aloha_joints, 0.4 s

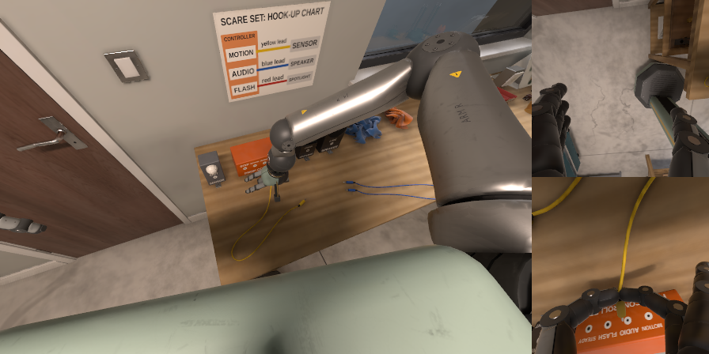R joints 103 24 -124 117 -57 -17 90, 492 -97 71, 27 4 -96, 2 100 5, 0, tips 0 -11 129, 23 94 137, 0 6 131, -23 94 137. L joints 23 130 -14 129 -76 37 -150, 307 469 337, 0 0 -100, 0 -100 0, 126, tips 0 76 145, 23 -74 147, 0 -74 147, -23 -74 147. Torso joints 744. Base. Head -10 55. Camera 125 -11 660, 56 -10 -82, -17 -99 0
[0.407, 2.265, -0.238, 2.245, -1.324, 0.638, -2.614, 1.00, 0.000, 0.076, 0.145, 0.023, -0.074, 0.147, 0.000, -0.074, 0.147, -0.023, -0.074, 0.147, 1.798, 0.420, -2.156, 2.035, -0.987, -0.301, 1.570, 0.00, 0.000, -0.011, 0.129, 0.023, 0.094, 0.137, 0.000, 0.006, 0.131, -0.023, 0.094, 0.137, 0.744, 0.000, 0.000, 0.000, -0.172, 0.961]

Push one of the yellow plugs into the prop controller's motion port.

[0.407, 2.266, -0.236, 2.245, -1.325, 0.640, -2.615, 1.00, 0.000, 0.076, 0.145, 0.023, -0.074, 0.147, 0.000, -0.074, 0.147, -0.023, -0.074, 0.147, 1.803, 0.410, -2.147, 1.980, -0.920, -0.243, 1.312, 0.00, 0.000, -0.001, 0.123, 0.023, 0.089, 0.140, 0.000, -0.009, 0.121, -0.023, 0.086, 0.142, 0.744, 0.000, 0.000, 0.000, -0.171, 0.961]
